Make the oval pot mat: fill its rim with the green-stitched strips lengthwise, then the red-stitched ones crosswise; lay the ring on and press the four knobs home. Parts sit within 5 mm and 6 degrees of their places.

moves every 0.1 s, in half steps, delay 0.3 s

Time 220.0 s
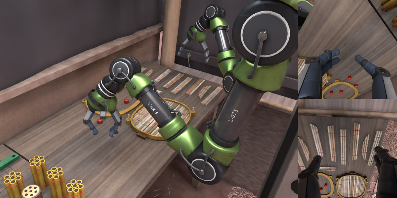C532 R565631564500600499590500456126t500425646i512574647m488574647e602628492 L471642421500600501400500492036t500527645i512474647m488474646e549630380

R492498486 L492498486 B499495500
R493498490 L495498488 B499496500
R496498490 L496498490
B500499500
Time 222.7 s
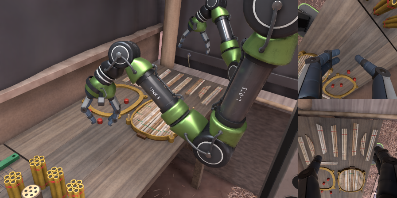C532 R563621564500600499590500456120t500431646i512569647m488569647e604617493 L470630421500600501400500492036t500527645i512474647m488474646e551618383

R403572536503506500500t500511500i500489500m500489500
R400576536t500512500i500488500m500488500
R401580535501506501500t500511500i500489500m500489500
R403578536t500511500i500489500m500489500
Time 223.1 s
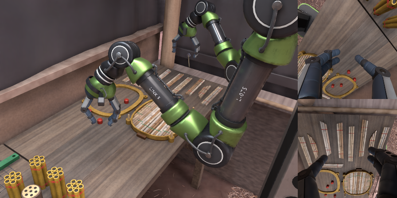C532 R550630568501600498589499454093t500445646i512555647m488555647e601616494 L470630421500600501400500492036t500527645i512474647m488474646e551618383

R401574538501504501500t500512500i500488500m500488500
R398566540t500512500i500488500m500488500
R392560540t500512500i500488500m500488500
R390556540503502503500t500504500i500497500m500497500
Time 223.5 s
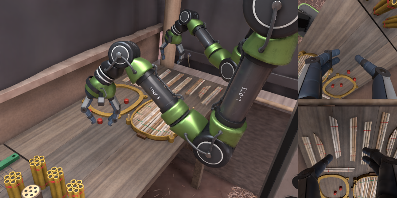C532 R535643574501600498587499451066t500459646i512541647m488541647e595614499 L470630421500600501400500492036t500527645i512474647m488474646e551618383

R393554537t500508498i500494499m500494499
R410562532t500504500i500496500m500496500
R433568525i500495500m500495500
R461564514t500504500i500497500m500497500
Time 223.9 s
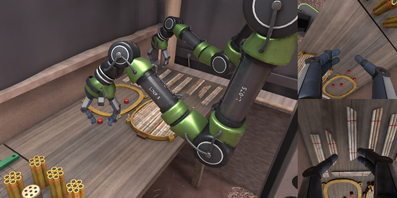C532 R518652581500600498587499451047t500469645i512532647m488532647e586610506 L470630421500600501400500492036t500527645i512474647m488474646e551618383

R481552506t500514496i500489498m500489498
Rt500500499i500498500m500498500
R499516499t500496501
hold
